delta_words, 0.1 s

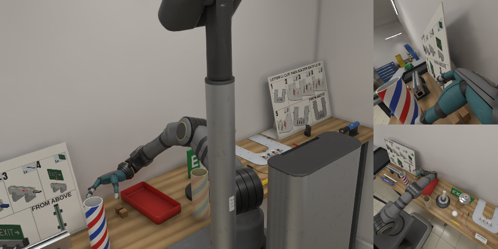R -314 708 1120, -8 34 -94, -100 0 8, 79, tips 13 -7 104, 18 86 105, 4 85 105. Base. Camera 831, -2 39 92, 100 6 0

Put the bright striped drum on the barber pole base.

R right 4 down 1 near 16 close 1t500500500i500500500m500500500
